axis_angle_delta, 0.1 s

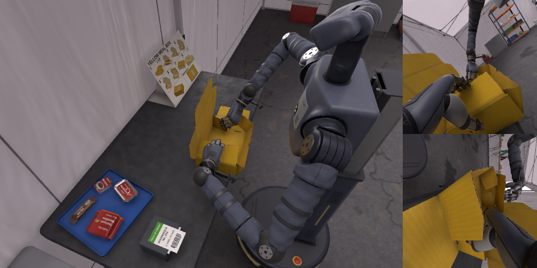R 414 -203 802, 66 4 -75, -13 99 -7, 0, tips 14 42 123, 18 55 125, 3 50 125, -12 47 120, -27 49 109. L 391 57 870, -2 -51 -86, 4 86 -51, 86, tips 15 3 124, 21 -97 125, 3 -98 125, -12 -97 122, -28 -96 106. Base. Camera 272 733 1759, 19 -65 -73, -97 -25 -3

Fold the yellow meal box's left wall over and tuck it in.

right position: -0.1 -0.2 -0.9; rotation: -0.31 0.93 -0.19 1.0; thumb: 0.4 2.7 -1.4; index: 0.1 -1.8 -0.8; middle: 0.2 -0.7 -0.3; ring: 0.0 -0.2 -0.1; little: 0.0 0.0 0.0
left position: 0.2 -0.8 -1.2; rotation: 1.00 0.00 0.00 1.0; gripper: 8.6; thumb: 0.0 0.0 0.0; index: 0.0 -0.1 0.0; middle: 0.0 0.0 0.0; ring: 0.0 0.0 0.0; little: 0.0 -0.2 0.0
base: 0.0 0.0 0.0
